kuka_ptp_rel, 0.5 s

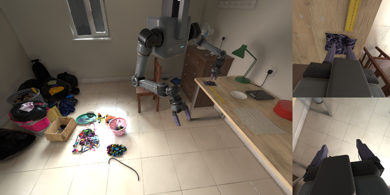R joints -16 8 0 123 -16 -71 21, 445 -249 983, 57 0 -82, 0 -100 0, 94. L joints -49 55 34 88 -68 -21 24, 168 634 893, 0 0 -100, -58 -81 0, 36. Torso joints 577. Base. Camera 764 -789 1607, -65 47 -60, 59 81 0

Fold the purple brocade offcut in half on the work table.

L: PTP_REL {A1 0.60, A2 -0.50, A3 -2.17, A4 -3.47, A5 3.04, A6 0.89, A7 -4.33}
L: GRIP(30.4)
